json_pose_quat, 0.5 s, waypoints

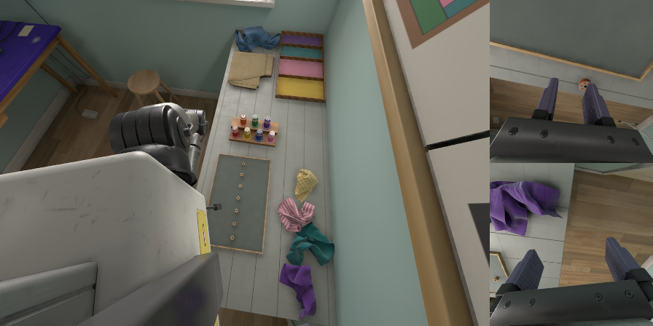R 293 -322 149, 0 0 -100, 0 -100 0, 94. L -16 155 65, 0 0 -100, -26 -97 0, 39. Head 79 69. Camera 171 55 815, 7 35 -93, 98 -20 0
{"right": {"position": [0.293, -0.322, 0.149], "rotation": [0.000, 1.000, 0.000, 0.000], "gripper": 0.094}, "left": {"position": [-0.016, 0.155, 0.065], "rotation": [0.001, -0.992, 0.130, -0.001], "gripper": 0.039}, "head": [1.371, 1.200]}

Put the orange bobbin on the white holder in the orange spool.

{"right": {"position": [0.293, -0.321, 0.149]}, "left": {"position": [-0.044, 0.129, 0.046], "rotation": [0.001, -0.991, 0.131, -0.001]}}
